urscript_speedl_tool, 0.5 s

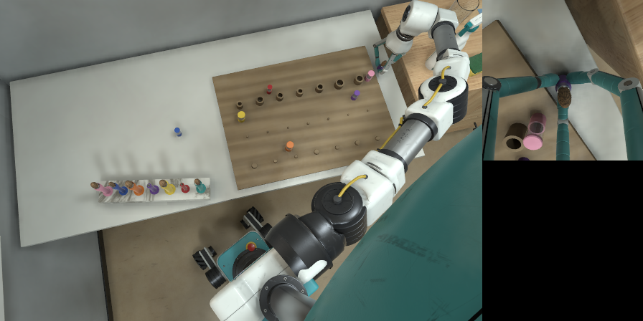R 522 1198 683, 0 100 0, 68 0 -73, 12, tips 0 -11 197, 11 6 199, -12 7 199. Base. Camera 1212, 0 97 26, 100 0 0

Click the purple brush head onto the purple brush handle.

speedl(in_tool([-0.001, 0.001, -0.011, 0.00, 0.00, 0.00]), a=5)
rq_move(226)
set_thumb([0.000, -0.001, 0.003])
set_index([-0.002, 0.002, 0.000])
set_middle([0.000, 0.000, 0.000])
set_base([0.000, 0.000, 0.000])
